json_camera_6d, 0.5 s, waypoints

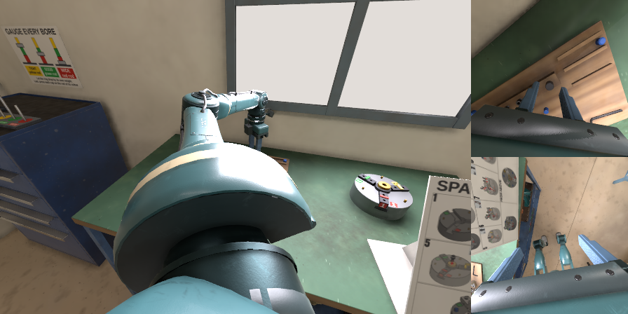R 451 174 19, 0 83 56, 18 55 -82, 110. L 82 -39 806, 1 83 56, 46 50 -74, 41. Base. Head 80 34. Camera 487, 0 -83 -56
{"right": {"position": [0.451, 0.174, 0.019], "rotation": [0.984, -0.100, 0.148, 0.179, 0.548, -0.817], "gripper": 0.110}, "left": {"position": [0.082, -0.039, 0.806], "rotation": [0.890, -0.263, 0.372, 0.455, 0.496, -0.739], "gripper": 0.041}, "base": [0.000, 0.000, 0.000], "head": [1.391, 0.590]}

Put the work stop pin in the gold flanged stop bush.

{"right": {"position": [0.451, 0.174, 0.019], "rotation": [0.984, -0.100, 0.148, 0.179, 0.548, -0.817], "gripper": 0.110}, "left": {"position": [0.081, -0.019, 0.817], "rotation": [0.890, -0.263, 0.371, 0.455, 0.496, -0.739], "gripper": 0.032}, "base": [0.000, 0.000, 0.000], "head": [1.389, 0.590]}
